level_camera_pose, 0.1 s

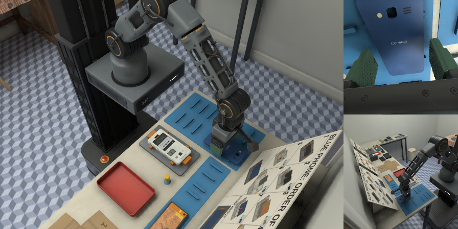R 167 822 546, 0 100 0, -67 0 -74, 80. Camera 851, -1 78 63, 100 1 0
R542706387500600500433500426080

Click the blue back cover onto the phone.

hold
